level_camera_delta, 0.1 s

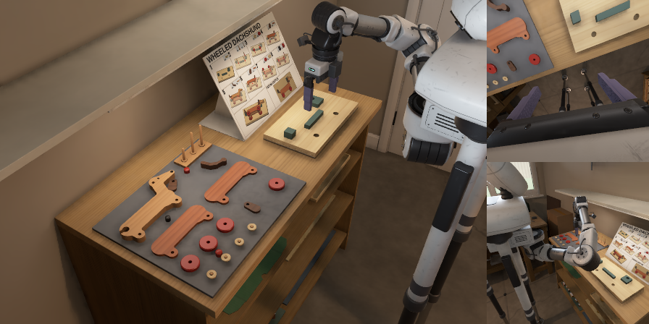R 201 699 1115, 0 100 0, 65 0 76, 110. Base. Camera 956, -1 64 77, 100 1 0

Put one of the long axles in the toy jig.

R500500500500500500500 B504532532
